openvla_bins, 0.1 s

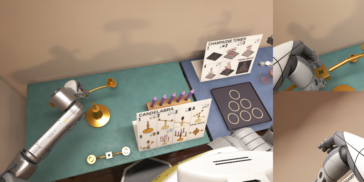R 556 -170 763, -87 -41 27, 46 -88 14, 104, tips 9 -10 133, 25 112 135, 7 113 135, -11 113 131. L -280 11 935, 19 37 91, 40 82 -41, 28, tips 15 -29 134, 25 -74 135, 6 -73 135, -11 -47 60. Base. Camera 1123, 7 -45 -89

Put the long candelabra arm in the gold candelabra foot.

128 128 128 128 128 128 255 128 128 128 128 128 128 128 128 128 128 128 128 138 136 127 130 131 139 32 128 128 128 128 128 128 128 128 128 128 128 128 128 128 128
